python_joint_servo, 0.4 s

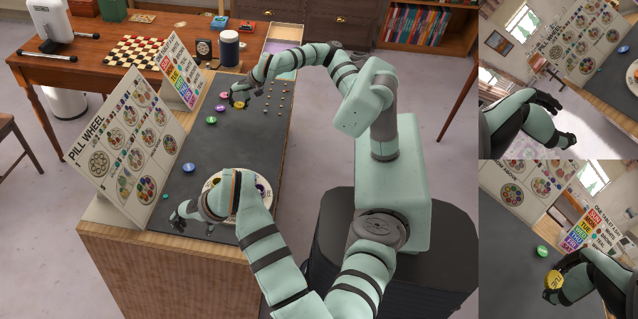R joints 77 89 -41 121 99 -99 95, 550 -305 87, 0 0 -100, 98 -21 0, 33, tips 12 17 104, 18 61 105, 3 63 105. L joints 105 99 -52 116 124 -99 73, 510 299 210, 0 0 -100, -100 7 0, 45, tips 13 -11 105, 18 -69 106, 3 -68 105. Torso joints 113. Camera 325 713 881, 15 -68 -72, -98 -22 1
right.servo_j([1.341, 1.557, -0.717, 2.105, 1.730, -1.727, 1.662])
right.gripper.move(0.033)
right.move_thumb(0.012, 0.017, 0.104)
right.move_index(0.018, 0.061, 0.105)
right.move_middle(0.003, 0.063, 0.105)
left.servo_j([1.833, 1.730, -0.915, 2.029, 2.167, -1.727, 1.279])
left.gripper.move(0.045)
left.move_thumb(0.013, -0.011, 0.105)
left.move_index(0.018, -0.069, 0.106)
left.move_middle(0.003, -0.068, 0.105)
torso.move(0.113)

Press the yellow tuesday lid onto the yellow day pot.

right.servo_j([1.541, 1.295, -0.844, 2.147, 1.768, -1.948, 1.899])
right.gripper.move(0.018)
right.move_thumb(0.013, 0.027, 0.102)
right.move_index(0.018, 0.055, 0.104)
right.move_middle(0.003, 0.058, 0.105)
left.servo_j([1.832, 1.732, -0.915, 2.030, 2.168, -1.725, 1.278])
left.gripper.move(0.046)
left.move_thumb(0.013, -0.010, 0.105)
left.move_middle(0.003, -0.069, 0.106)
